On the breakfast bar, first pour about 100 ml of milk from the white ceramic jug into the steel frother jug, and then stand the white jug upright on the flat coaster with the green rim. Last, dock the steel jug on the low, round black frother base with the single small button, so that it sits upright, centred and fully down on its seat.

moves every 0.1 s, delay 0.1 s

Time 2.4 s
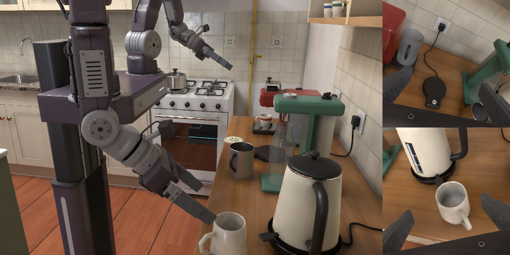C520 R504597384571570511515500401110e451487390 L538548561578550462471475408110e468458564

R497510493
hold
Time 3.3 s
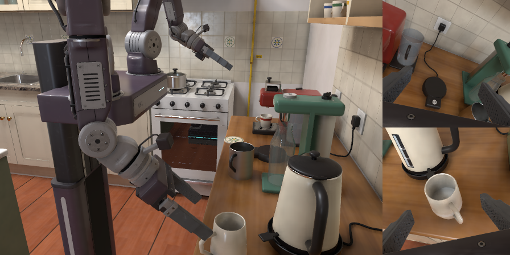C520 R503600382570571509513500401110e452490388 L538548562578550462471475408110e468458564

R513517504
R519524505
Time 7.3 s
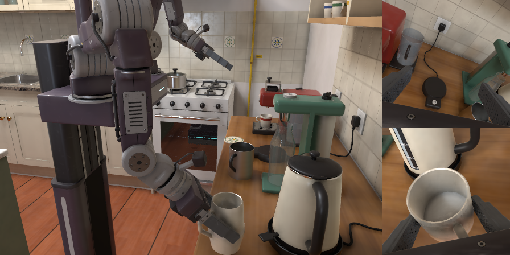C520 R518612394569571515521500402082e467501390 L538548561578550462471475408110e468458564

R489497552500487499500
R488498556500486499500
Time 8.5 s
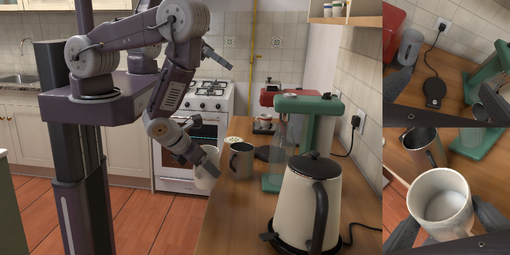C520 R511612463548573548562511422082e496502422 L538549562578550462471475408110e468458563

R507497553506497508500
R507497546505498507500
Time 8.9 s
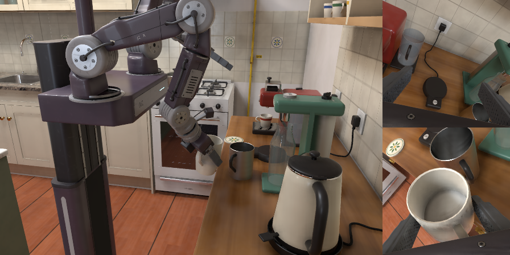C520 R514611483538574555563523425082e500498444 L538549562578550462471475408110e468458563

R503497515
R502497505501500501500
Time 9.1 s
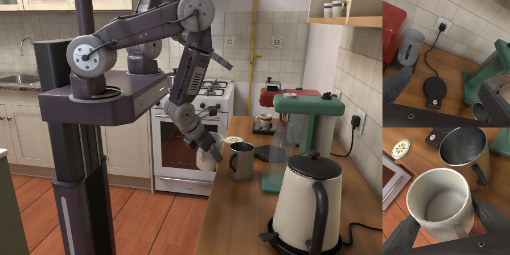C520 R515611487537574556563525426082e500498448 L538549562578550462471474408110e468458563

R500498501
hold
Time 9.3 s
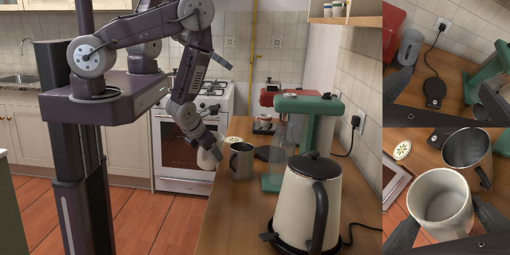C520 R515611487536574556562526426082e500498448 L538549562578550462471475408110e468458564

hold
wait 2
R499498498
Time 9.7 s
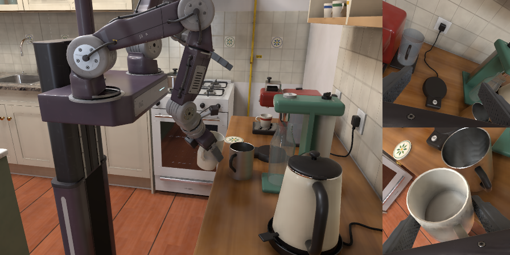C520 R515611487536574556562526426082e500498448 L538549562578550462471474408110e468458564

R499498497
R499499497
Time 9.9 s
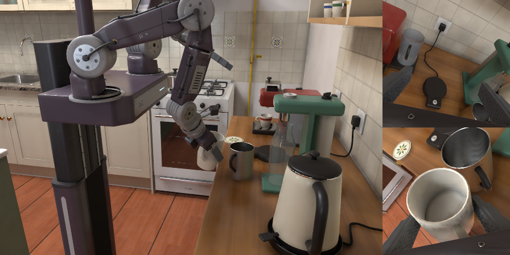C520 R515611487536574556562526426082e500498448 L538549562578550462471474408110e468458564

hold
hold
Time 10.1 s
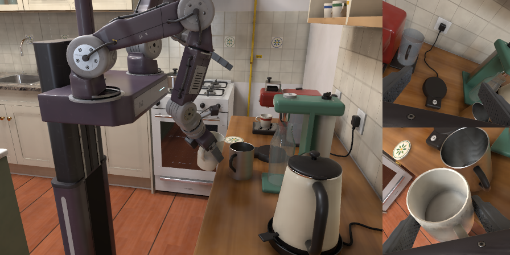C520 R515611486536574556562526426082e500498448 L538549562578550462471475408110e468458564

hold
R499498506501500501500
R501497515502499502500
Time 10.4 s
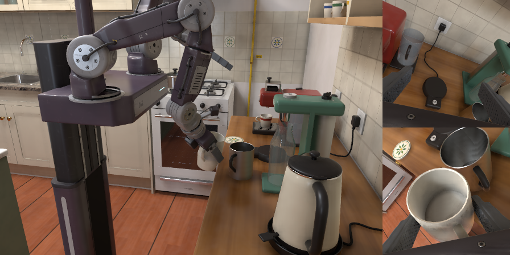C520 R515611487536574556562526426082e500498449 L538549562578550462471475408110e468458564

R504497529504499505500
R507496540506500508500
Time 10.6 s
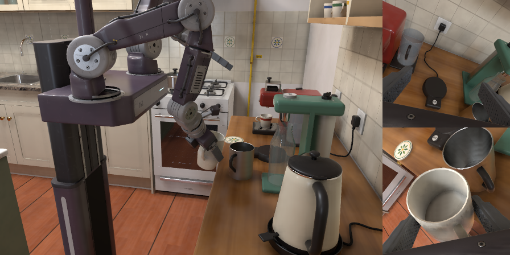C520 R516611491534574558562529427082e500498453 L538549562578550462471475408110e468458564

R510494543508503510500
R511491539509507511500
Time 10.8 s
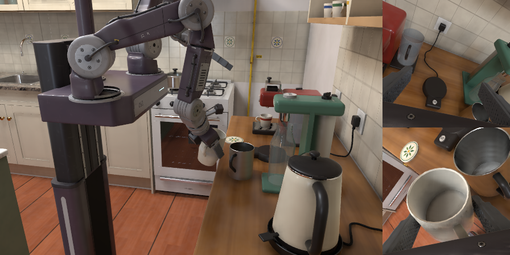C520 R518611500529573561559536428082e499497460 L538549562578550462471475408110e468458563

R511490527510510512500
R510489515510512512500
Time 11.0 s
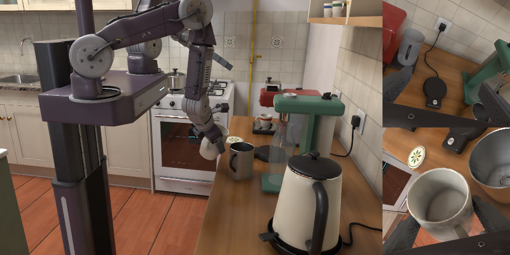C520 R521609508527572564552546428082e498497463 L538549562578550462471474408110e468458563

R510489507510513511500
R510488504510513510500
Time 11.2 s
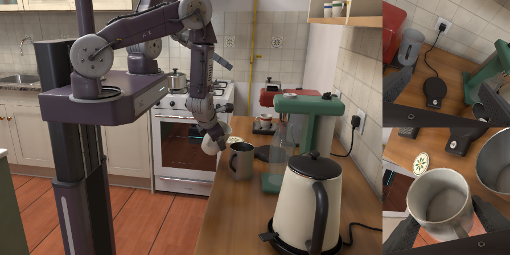C520 R523608511526569567541555427082e498497463 L538549562578550462471474408110e468458563

R510488503511513510500
R510488503511512510500
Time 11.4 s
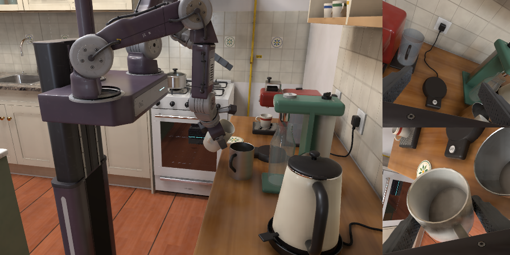C520 R525606512528566569529563428082e498497462 L538549562578550462471475408110e468458563

R509489503512511510500
R509488502513511510500
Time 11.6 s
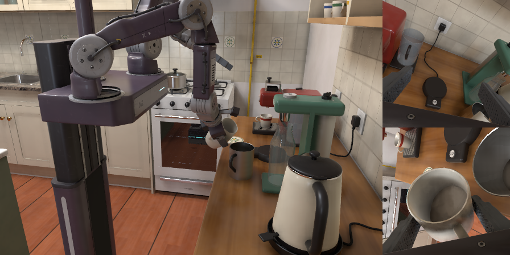C520 R528603513529563572518570431082e499498461 L538549562578550462471474408110e468458564

R508489500514510510500
R508489499514509509500
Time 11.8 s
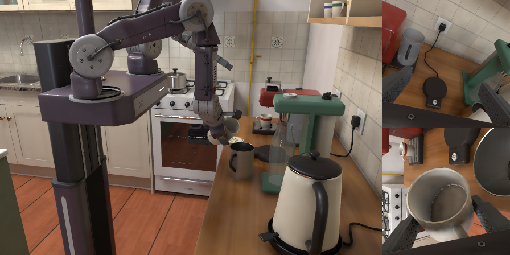C520 R530601513531558576507578438082e500500459 L538549562578550462471474408110e468458563

R507491499515508508500
R506493499515508508500
